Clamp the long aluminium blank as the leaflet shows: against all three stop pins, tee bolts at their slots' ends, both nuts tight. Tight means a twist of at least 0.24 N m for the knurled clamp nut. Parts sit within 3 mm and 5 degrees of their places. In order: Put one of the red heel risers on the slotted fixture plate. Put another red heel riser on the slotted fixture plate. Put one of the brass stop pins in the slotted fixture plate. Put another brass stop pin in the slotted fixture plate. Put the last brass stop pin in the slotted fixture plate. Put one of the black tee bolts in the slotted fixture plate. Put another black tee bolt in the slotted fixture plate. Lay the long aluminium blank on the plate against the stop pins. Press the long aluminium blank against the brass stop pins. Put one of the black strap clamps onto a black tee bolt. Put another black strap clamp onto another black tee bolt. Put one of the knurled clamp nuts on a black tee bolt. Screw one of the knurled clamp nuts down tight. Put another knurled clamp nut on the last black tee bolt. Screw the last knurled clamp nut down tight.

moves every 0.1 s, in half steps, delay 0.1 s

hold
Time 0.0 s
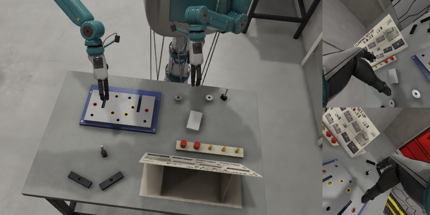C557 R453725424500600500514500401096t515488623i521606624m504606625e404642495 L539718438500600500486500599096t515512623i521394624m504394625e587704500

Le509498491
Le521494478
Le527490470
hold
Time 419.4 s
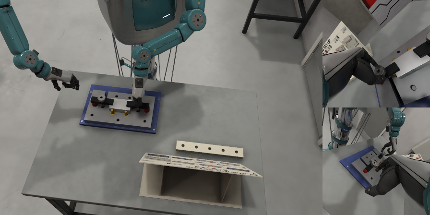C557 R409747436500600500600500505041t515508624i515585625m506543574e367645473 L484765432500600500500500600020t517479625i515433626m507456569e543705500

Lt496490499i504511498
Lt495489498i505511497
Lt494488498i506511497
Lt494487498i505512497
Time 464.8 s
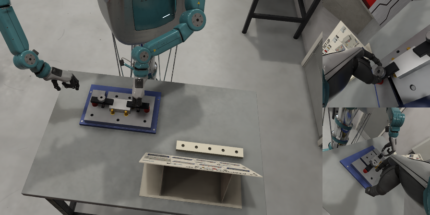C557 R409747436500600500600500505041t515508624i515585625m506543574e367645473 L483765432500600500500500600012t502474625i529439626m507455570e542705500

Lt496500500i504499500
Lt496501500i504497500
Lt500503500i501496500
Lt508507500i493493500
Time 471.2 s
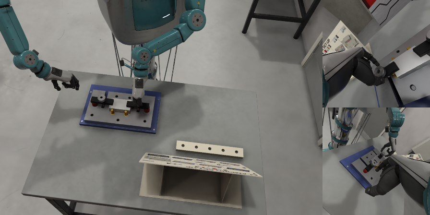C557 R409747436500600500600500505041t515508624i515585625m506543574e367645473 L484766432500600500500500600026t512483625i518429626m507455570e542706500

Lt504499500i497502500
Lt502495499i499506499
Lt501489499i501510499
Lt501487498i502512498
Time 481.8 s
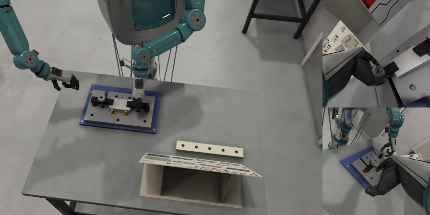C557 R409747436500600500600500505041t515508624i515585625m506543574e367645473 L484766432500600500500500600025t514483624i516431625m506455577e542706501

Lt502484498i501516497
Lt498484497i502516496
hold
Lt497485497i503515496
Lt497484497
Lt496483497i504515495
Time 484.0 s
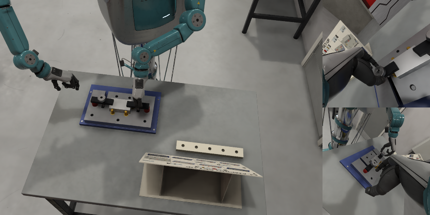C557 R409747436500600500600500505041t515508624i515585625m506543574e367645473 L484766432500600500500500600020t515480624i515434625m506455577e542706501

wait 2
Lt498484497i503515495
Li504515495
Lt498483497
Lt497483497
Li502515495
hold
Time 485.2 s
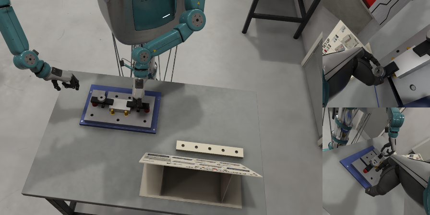C557 R409747436500600500600500505041t515508624i515585625m506543574e367645473 L484766432500600500500500600023t508482624i522432625m506455577e542706501

Lt504502500i496498500
Lt506502500i494498500
Lt506501500i495499500
Lt504496499i497504499
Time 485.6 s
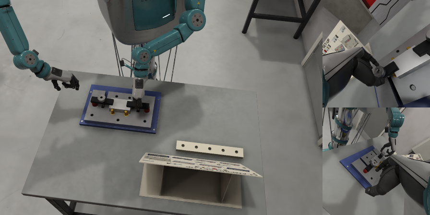C557 R409747436500600500600500505041t515508624i515585625m506543574e367645473 L484766432500600500500500600027t513484625i516430625m506455577e542706501

Lt502488498i500512498
Lt501483498i501517497
Lt497484497i502516496
Lt498484497
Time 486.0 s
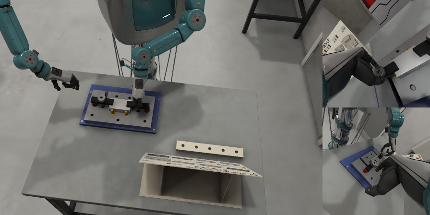C557 R409747436500600500600500505041t515508624i515585625m506543574e367645473 L483766432500600500500500600020t513480624i515435625m506455577e542706501

Li503515496
Lt499484497
hold
Li503515495
Lt498484497
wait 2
Lt498500500i501500500
Lt498503500i501497500
Lt498504500i501496500
Li500497500
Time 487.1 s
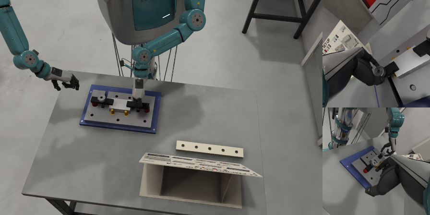C557 R409747436500600500600500505041t515508624i515585625m506543574e367645473 L484766432500600500500500600023t512482624i519433625m506455577e542706501

Lt502502500i499498500
Lt503501500i497499500
Lt504501500i497499500
Lt503498500i498502500
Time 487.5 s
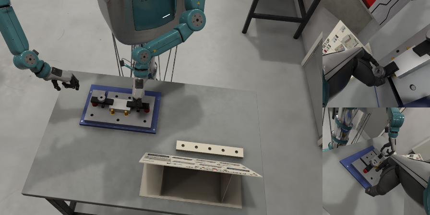C557 R409747436500600500600500505041t515508624i515585625m506543574e367645473 L484766432500600500500500600027t514484624i516430625m506455577e542706501

Lt502491499i500508499
Lt501484498i501515497
Lt501483497i502516496
Lt497484497i502516496
hold
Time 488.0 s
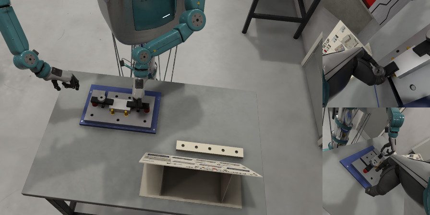C557 R409747436500600500600500505041t515508624i515585625m506543574e367645473 L483766432500600500500500600020t514480624i516435625m506455577e542706501

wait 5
Li503515496
hold
Lt501488498i501510497
Lt500498500i500501499
Lt499504500i500495500
Lt499504500
Lt500503500i499497500
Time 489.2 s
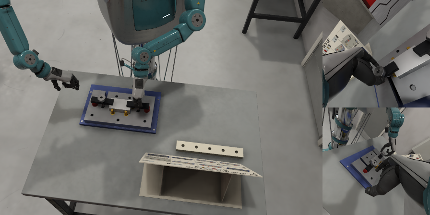C557 R409747436500600500600500505041t515508624i515585625m506543574e367645473 L484766432500600500500500600025t513483624i517431626m506455577e542706501

Lt501502500
Lt502501500i498500500
Lt500499500i500499500
Lt500498500i500497500m500501499
Lt501496500i500496500m500501498
Lt501497500
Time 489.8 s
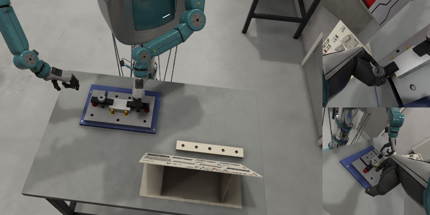C557 R409747436500600500600500505041t515508624i515585625m506543574e367645473 L484766432500600500500500600026t514482624i516427626m506455576e542706501

Lt501494500i500505500m500501498
Lt500499500
Li499506500
Li499506500
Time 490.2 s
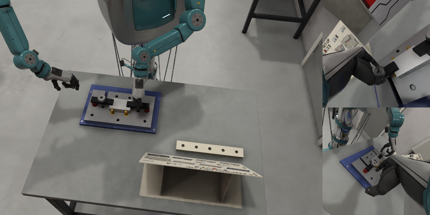C557 R409747436500600500600500505041t515508624i515585625m506543574e367645473 L484766432500600500500500600022t515481625i516431626m506456575e542706501

Li500506500
Lt501495499i501504499
Lt501485497i502512496m500500498
Lt502477495i503520493m500500497
Lt502474494i503523492m500500497
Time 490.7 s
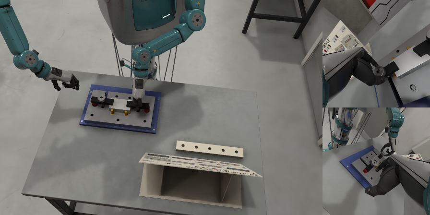C557 R409747436500600500600500505041t515508624i515585625m506543574e367645473 L484766432500600500500500600019t515480624i515435625m506456572e542706501

Lm500500497
L500500500500502500500t503477495i504521493m500500497
L498500499500506500500t502485497i502514496m500500497
L498500499500510500500t502489498i502511497m500500497
L498500499500514500500m500500497
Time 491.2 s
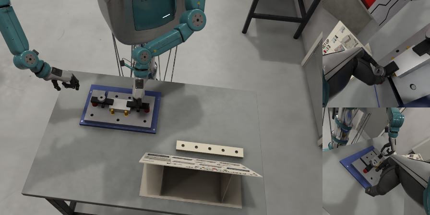C557 R409747436500600500600500505041t515508624i515585625m506543574e367645473 L484766432500600500503500600019t515480624i515434625m506456569e543706500

L500500500500518500500t501488498m500500497
L499500502500520500500t500487498m500500497
L497500500500520500500t500486497i502513496m500500497
L498500499500520500500t499484496i502515495m500499498
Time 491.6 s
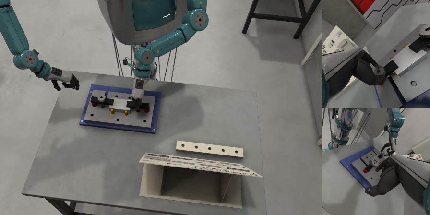C557 R409747436500600500600500505041t515508624i515585625m506543574e367645473 L484766432500600500515500599019t517479625i515434625m507456565e546705500

L500500500500520500500t499481496i503518495
L500500500502518501500t498479495i503520494m500499499
L498498499502518501500t498477494i504522492
L498498499500520500500t497476493i504524491
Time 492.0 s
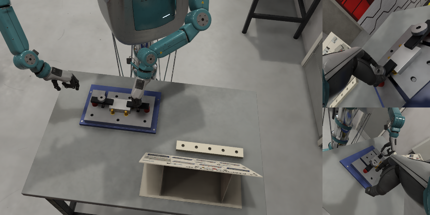C557 R409747436500600500600500505041t515508624i515585625m506543574e367645473 L484766432500600500530500595019t519478624i515435625m507455563e549704499

L498498499499518502500
L498498499499512502500t495476493
L498498499500510500500
L498500499500508500500
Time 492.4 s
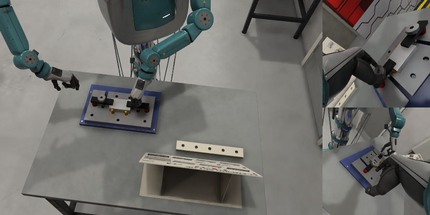C557 R409747436500600500600500505041t515508624i515585625m506543574e367645473 L483766432500600500538500592018t520478624i515435625m507455562e550703498

L500500500500508500500t493476493
L500498500500508500500
L500498500500508500500
L500500500500508500500
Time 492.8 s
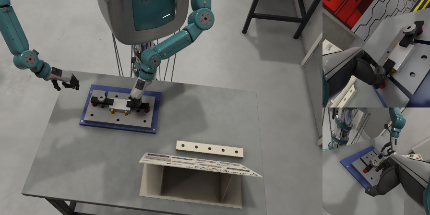C557 R409747436500600500600500505041t515508624i515585625m506543574e367645473 L483766432500600500543500591018t520478624i515435625m507455562e551703498

L500500500500508500500t491477493
L500500500501508498500
L500500500501508498500
L500500500500510500500
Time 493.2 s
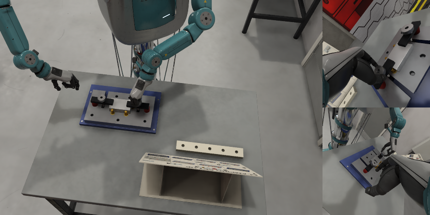C557 R409747436500600500600500505041t515508624i515585625m506543574e367645473 L483766432500600500546500589018t520478624i515435625m507455562e551702497

L500500500500510500500
L500500500500508500500t490476493
L500500500502508501500
L500500500502510501500
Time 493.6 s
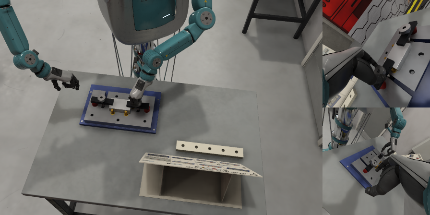C557 R409747436500600500600500505041t515508624i515585625m506543574e367645473 L483766432500600500550500586018t520478624i515435625m507455562e552701497

L500500500500510500500t489477493i505525491
L498500499500508500500
L498500499500508500500
L503500500500498500500t490476493i501524491
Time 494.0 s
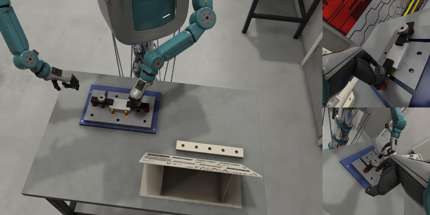C557 R409747436500600500600500505041t515508624i515585625m506543574e367645473 L483766433499600500555500584018t516479624i519437626m507455562e552701497

L508500496t494476493i499520492
hold
Lt498476493i503522491
hold
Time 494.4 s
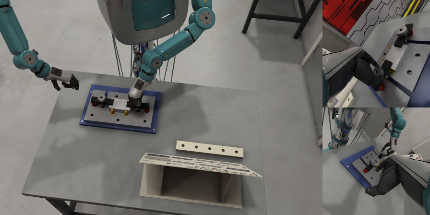C557 R408747436500600500600500505041t515508624i515585625m506543574e367645473 L482766433499600500553500585018t512479624i517437625m507455562e552701497

hold
Li500521492
hold
Lt498476494
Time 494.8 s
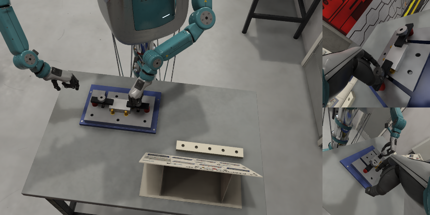C557 R408747436500600500600500505041t515508624i515585625m506543574e367645473 L482766433499600500553500585018t513479624i517437625m507455562e552701497

hold
hold
Lt500476493i503522491
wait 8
L513500492t501484497i503514496
L515500493t500496499i501503499
L516500492t499501500i499499500
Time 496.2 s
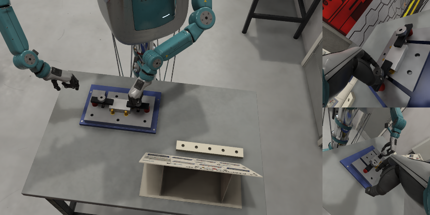C557 R408747436500600500600500505041t515508624i515585625m506543574e367645473 L482766433499600500554500584019t514479624i517436626m507455562e552701497

L516500492t499501500i499499500
L515500493t498502500i499499500
Lt499502500i500499500
L502500501t500506500i500491500m500501503
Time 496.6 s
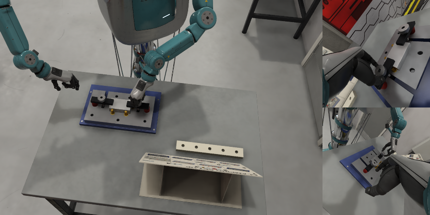C557 R409747436500600500600500505041t515508624i515585625m506543574e367645473 L484766432500600500553500585022t513481624i515433626m507455562e553701497

Lt501506500i500487499m500501506
L500500500t502502500i500490499
Lt502499500i500496500m500500506
Lt501497500i500501500m500500506
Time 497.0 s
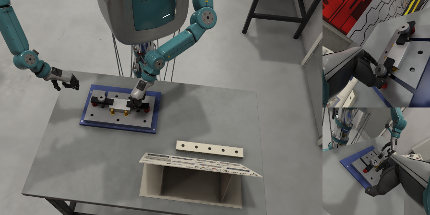C557 R409747436500600500600500505041t515508624i515585625m506543574e367645473 L485766432500600500553500585033t514486624i515421625m507456568e553701497

L497500500
L495500504t500497500i500502500m500500503
L495500504t500497500i500503500
L495500504t501489499i501510499m500500498
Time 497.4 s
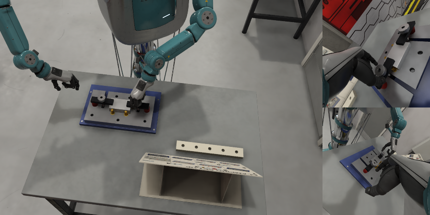C557 R409747436500600500600500505041t515508624i515585625m506543574e367645473 L484766432500600500553500585028t515483624i515423625m507456574e553701497

Lt500498500i500502500m499500500
Lt500502500
Li499496501
Lt500501500i499504500m500500501
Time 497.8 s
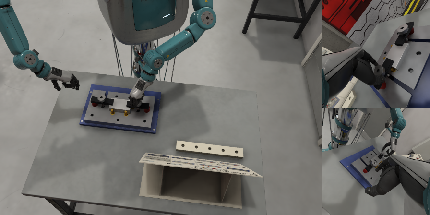C557 R409747436500600500600500505041t515508624i515585625m506543574e367645473 L483766433500600500553500585025t515481624i516426625m506456574e552701497

hold
Li500505500
Li500505500
Li500505500
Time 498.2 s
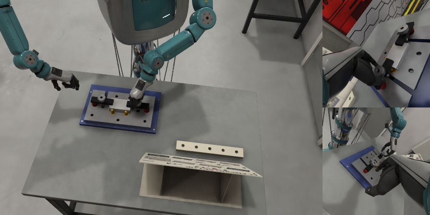C557 R409747436500600500600500505041t515508624i515585625m506543574e367645473 L483766433500600500553500585023t515481624i515431625m506456574e552701497

Li500505500
Lt500496500i500503499
Lt501489498i502510497m500500498
Lt501482497i502516495m500500497
Li502516495m500500497
Lt501483496i503517495m500500497
Lt501483496i503518495m500500497
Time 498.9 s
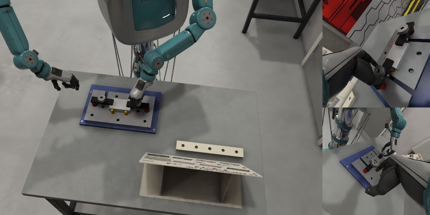C557 R409747436500600500600500505041t515508624i515585625m506543574e367645473 L484766433500600500553500585018t516478624i516433625m506456570e552701497

Lm500500497
Lt501480495i503521493m500500497
Lt501478494i503523492m500500497
Lt501477494m500500497
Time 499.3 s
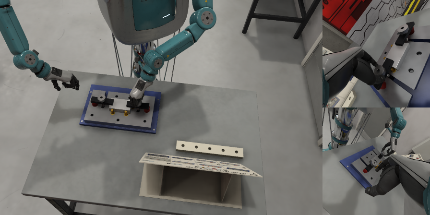C557 R409747436500600500600500505041t515508624i515585625m506543574e367645473 L483766433500600500553500585018t516478624i515434625m506456566e552701497

Li504523492m500500497
L500500500500502500500m500500497
L500500500500504500500
L500500500500508500500m500499499
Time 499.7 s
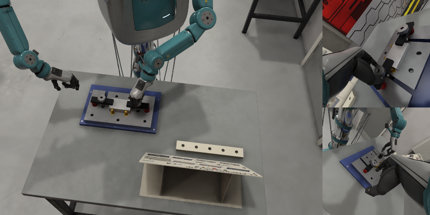C557 R409747436500600500600500505041t515508624i515585625m506543574e367645473 L484766433500600500554500584018t516478624i516434625m506456563e553701497

L500500500500508500500
L500500500500508500500
L500500500500508500500
L499500502500508500500
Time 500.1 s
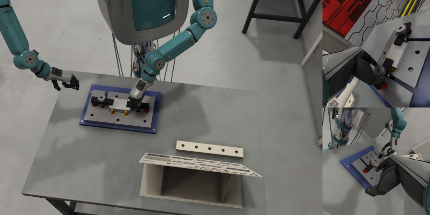C557 R409747436500600500600500505041t515508624i515585625m506543574e367645473 L484766432500600500559500581019t517478624i516434625m506455563e553700496

L499500502500508500500
L499500502500508500500
L499500502500508500500
L499500502500508500500
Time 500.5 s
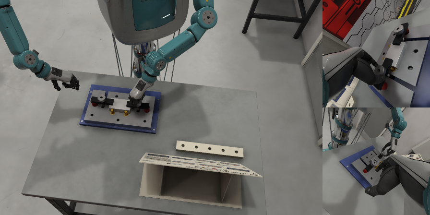C557 R409747436500600500600500505041t515508624i515585625m506543574e367645473 L484766432500600500562500578019t518478624i516434625m506455563e553700496

L497500500500506500500
L497500500500504500500t497477494
L499500502500504500500
hold
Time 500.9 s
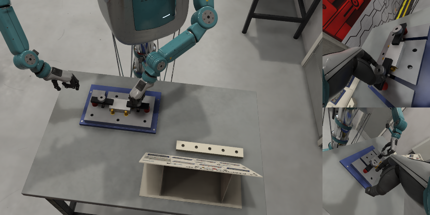C557 R409747436500600500600500505041t515508624i515585625m506543574e367645473 L484766432500600500565500576019t518478624i515434625m506455563e553699495

L497500500500504500500
hold
L496500502500504500500
hold
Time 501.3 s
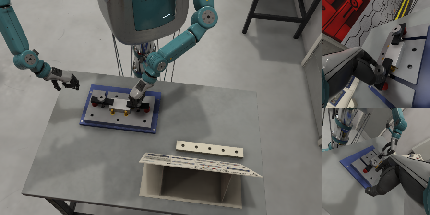C557 R409747436500600500600500505041t515508624i515585625m506543574e367645473 L484766432500600500566500575018t517478624i515434625m506455563e553699495

L498500503500504500500
hold
L496500502502504501500
L496500502502506501500
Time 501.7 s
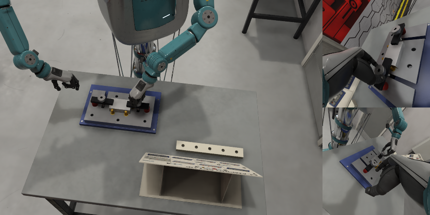C557 R409747436500600500600500505041t515508624i515585625m506543574e367645473 L484766432500600500567500574018t517478624i515434625m506455563e553699495

L498500503500506500500
L498500503500508500500t497478494
L498500503500510500500
L498500503500508500500
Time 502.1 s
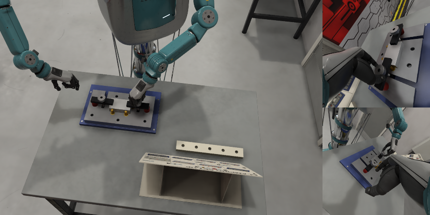C557 R409747436500600500600500505041t515508624i515585625m506543574e367645473 L484766432500600500571500571018t517478624i515434625m506455563e554698494

hold
L497500505500504500500
hold
L497500505502504501500
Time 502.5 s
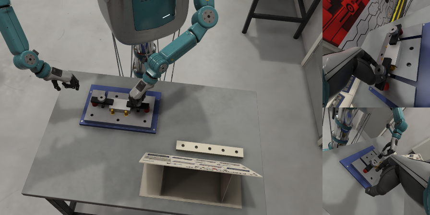C557 R409747436500600500600500505041t515508624i515585625m506543574e367645473 L484766432500600499572500570018t517477624i515434625m506455563e554698494

L497500505502506501500t496478494
hold
L497500505500504500500
L498500503500504500500
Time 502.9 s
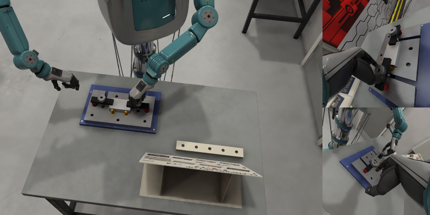C557 R409747436500600500600500505041t515508624i515585625m506543574e367645473 L484766432500600500573500568018t516477624i515434625m506455563e554698494

L498500503500504500500
L498500503500504500500
L498500503500504500500
L499500502500506500500
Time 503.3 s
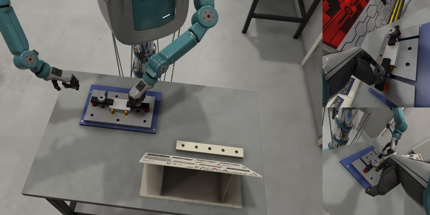C557 R409747436500600500600500505041t515508624i515585625m506543574e367645473 L483766433500600500574500567018t515477624i516434625m506455563e554697494

L499500502500508500500
L500500500500508500500
L500500500500508500500
L500500500500506500500
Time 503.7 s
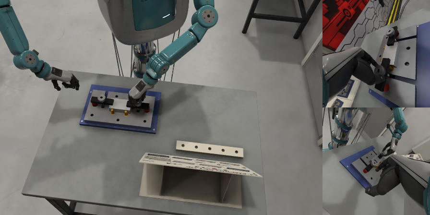C557 R409747436500600500600500505041t515508624i515585625m506543574e367645473 L483766433500600500578500563018t516477624i516434625m506455563e553697494

L500500500500506500500
hold
hold
L500500500501504498500
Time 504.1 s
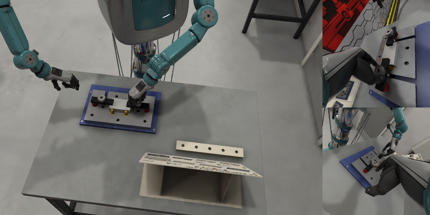C557 R409747436500600500600500505041t515508624i515585625m506543574e367645473 L483766433500600500579501562018t516477624i516434625m506455563e553697494

hold
L500500500500504500500
hold
L499500502500504500500
